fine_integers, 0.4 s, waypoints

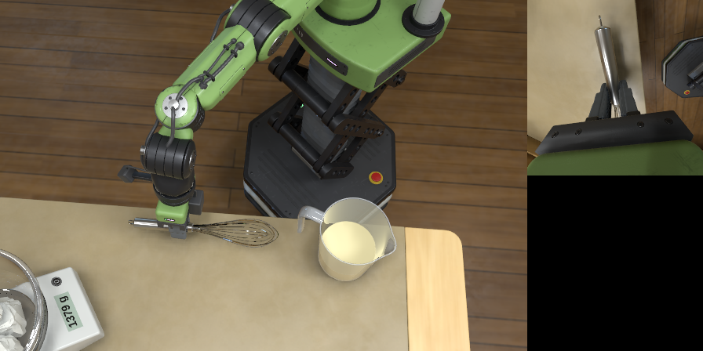R 607 167 37, 16 9 -98, -73 -66 -18, 19. Camera 708 534 1002, -27 -32 -91, -76 65 0
60667,16723,3700,-27342,12156,-1622,1917

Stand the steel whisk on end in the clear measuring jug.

60868,16717,4771,-27320,11946,-1891,0
